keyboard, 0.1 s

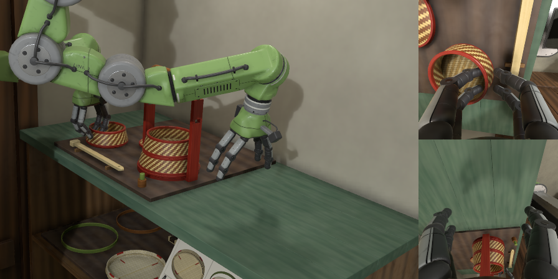R 109 475 1211, -13 98 17, -79 0 -62, 126, tips 18 -74 147, 18 74 147, -18 74 147, -18 -74 147. L -311 548 1587, 7 99 7, -72 10 -68, 17, tips 18 16 147, 18 -17 147, -18 -18 147, -18 17 147. Base. Camera 1405, 3 33 95, 100 -8 0

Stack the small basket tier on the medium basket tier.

L> f1 x9 thumb 0 -2 0 index 0 2 0 middle 0 2 0 ring 0 -2 0
